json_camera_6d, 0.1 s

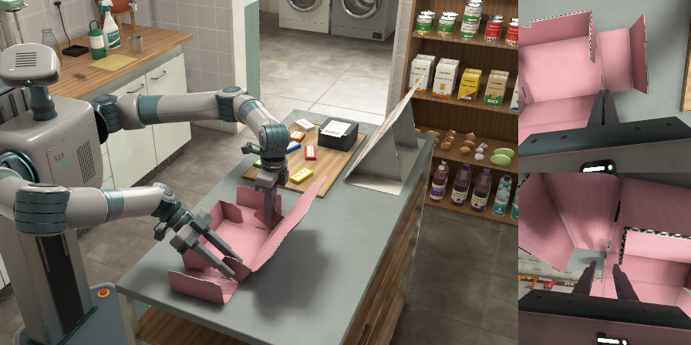R -67 243 1395, 74 67 6, 38 -49 78, 40. L 29 123 1578, -4 84 54, 38 -49 78, 2. Base. Camera 992, -1 -85 -52
{"right": {"position": [-0.067, 0.243, 1.395], "rotation": [-0.556, 0.554, 0.619, 0.381, -0.492, 0.783], "gripper": 0.040}, "left": {"position": [0.029, 0.123, 1.578], "rotation": [-0.922, -0.243, 0.300, 0.384, -0.487, 0.785], "gripper": 0.002}, "base": [0.000, 0.000, 0.000]}

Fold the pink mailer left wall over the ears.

{"right": {"position": [-0.070, 0.243, 1.395], "rotation": [-0.556, 0.554, 0.619, 0.383, -0.491, 0.783], "gripper": 0.040}, "left": {"position": [0.029, 0.124, 1.578], "rotation": [-0.922, -0.236, 0.305, 0.384, -0.488, 0.784], "gripper": 0.000}, "base": [0.000, 0.000, 0.000]}
